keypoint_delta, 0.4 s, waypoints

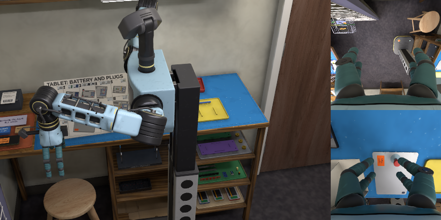R -106 1277 1939, 0 100 1, 98 0 21, 50, tips 19 -33 131, 19 33 131, -19 33 131, -19 -32 131. L -335 886 959, 0 100 0, -16 0 99, 112, tips 19 66 131, 19 -66 131, -19 -66 131, -19 66 131. Base. Camera 2227, 0 59 81, 100 -1 0

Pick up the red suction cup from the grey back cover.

R540529476505501500496500498t500500500i500501500m500500500r500500500 L500500500500500500500500500 B500500500
